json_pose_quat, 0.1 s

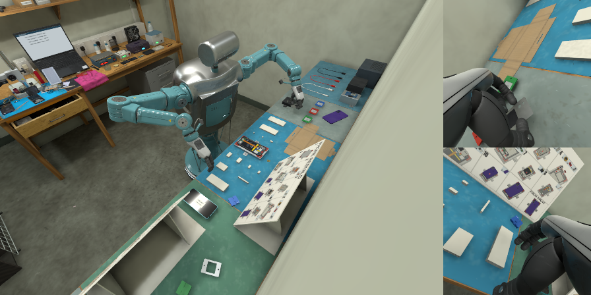R 473 -325 97, 0 0 -100, 100 0 0, 75, tips 15 2 124, 21 91 125, 4 92 125. L 433 421 41, -1 0 -100, -97 26 1, 16, tips 17 -25 107, 17 -68 108, 7 -44 67. Base. Camera 999 -622 846, -54 41 -73, 63 78 -2
{"right": {"position": [0.473, -0.325, 0.097], "rotation": [0.001, 0.706, 0.709, 0.000], "gripper": 0.075, "thumb": [0.015, 0.002, 0.124], "index": [0.021, 0.091, 0.125], "middle": [0.004, 0.092, 0.125]}, "left": {"position": [0.433, 0.421, 0.041], "rotation": [0.005, 0.610, -0.792, -0.005], "gripper": 0.016, "thumb": [0.017, -0.025, 0.107], "index": [0.017, -0.068, 0.108], "middle": [0.007, -0.044, 0.067]}, "base": [0.000, 0.000, 0.000]}

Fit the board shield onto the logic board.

{"right": {"position": [0.473, -0.325, 0.096], "gripper": 0.074, "index": [0.021, 0.092, 0.125], "middle": [0.004, 0.091, 0.125]}, "left": {"gripper": 0.012, "thumb": [0.016, -0.027, 0.105], "index": [0.018, -0.064, 0.106]}}
